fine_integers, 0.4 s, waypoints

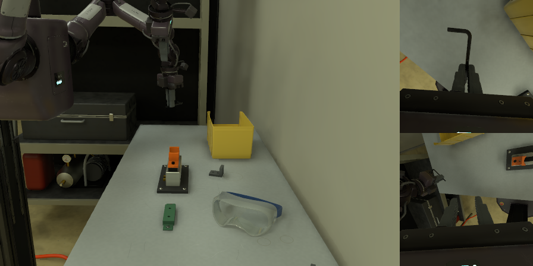R 433 65 381, 4 50 -87, -7 -86 -50, 30. L 437 350 158, 4 2 -100, 68 -74 1, 4. Base. Camera 505 -1014 460, 4 95 -30, 100 -3 2
43338,6508,38134,-26159,1083,-232,3042,43676,35025,15825,-29194,-11389,-650,444,0,0,0

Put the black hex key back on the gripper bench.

43341,6502,38131,-26150,1082,-222,3041,43614,37523,12720,-25612,-18207,40,43,3,3,0
